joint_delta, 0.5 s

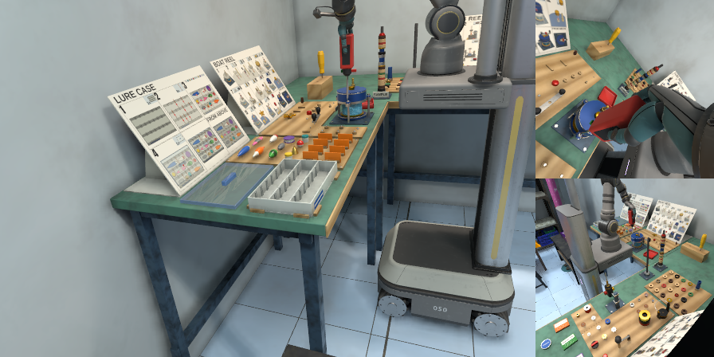R joints -11 9 29 109 -31 91 138, 350 120 1059, -3 -1 -100, 0 -100 1, 36, tips 12 13 104, 17 61 105, 5 62 106. Torso joints 586. Base. Camera 59 1432 1223, 40 -82 -42, -91 -39 -11

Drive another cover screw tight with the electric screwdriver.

R500501500504501496501485t503538486i501475491m500487496 B500500500
